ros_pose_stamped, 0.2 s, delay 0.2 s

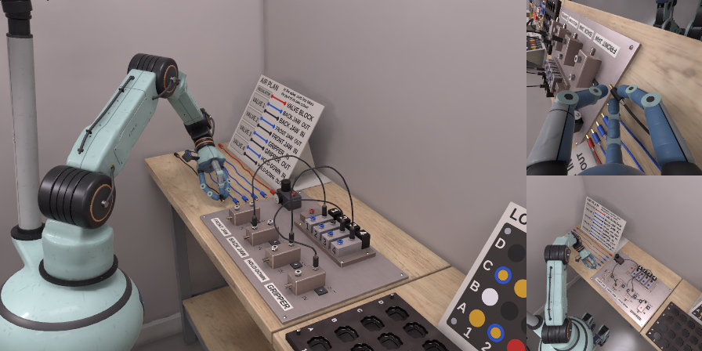R 413 164 35, -17 -76 -63, 13 62 -78, 15, tips 0 -19 146, 13 7 149, -13 6 148. Camera -279 -1015 755, 53 73 -44, 81 -59 -2
pose: {position: {x: 0.4131, y: 0.1637, z: 0.0354}, orientation: {x: -0.098, y: -0.898, z: 0.427, w: 0.048}}
gripper: {position: 0.0155}
thumb: {thumb_x: 0.0000, thumb_y: -0.0190, thumb_z: 0.1464}
index: {index_x: 0.0125, index_y: 0.0066, index_z: 0.1488}
middle: {middle_x: -0.0125, middle_y: 0.0063, middle_z: 0.1483}

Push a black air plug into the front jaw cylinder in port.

pose: {position: {x: 0.4119, y: 0.1559, z: 0.0548}, orientation: {x: -0.106, y: -0.911, z: 0.397, w: 0.048}}
gripper: {position: 0.0007}
thumb: {thumb_x: 0.0000, thumb_y: -0.0187, thumb_z: 0.1462}
index: {index_x: 0.0084, index_y: 0.0063, index_z: 0.1474}
middle: {middle_x: -0.0088, middle_y: 0.0052, middle_z: 0.1461}
